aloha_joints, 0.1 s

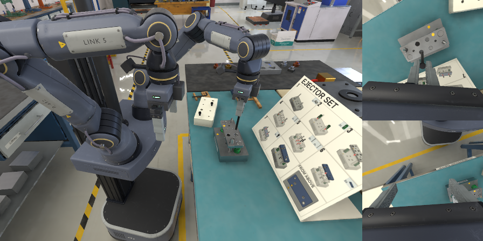R joints -18 -10 -1 103 -19 93 17, 302 -243 280, 0 0 -100, 0 100 0, 110. L joints -16 49 36 63 -40 91 35, 505 -31 192, -1 1 -100, 27 96 0, 12. Torso joints 479. Base. Camera 433 -616 589, -19 76 -62, 97 22 -2
[-0.281, 0.859, 0.631, 1.103, -0.705, 1.591, 0.605, 0.11, -0.313, -0.179, -0.014, 1.797, -0.338, 1.629, 0.297, 1.00, 0.479, 0.000, 0.000, 0.000]

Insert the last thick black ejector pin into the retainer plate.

[-0.275, 0.889, 0.649, 1.102, -0.734, 1.572, 0.620, 0.00, -0.313, -0.180, -0.015, 1.797, -0.337, 1.628, 0.296, 1.00, 0.480, 0.000, 0.000, 0.000]
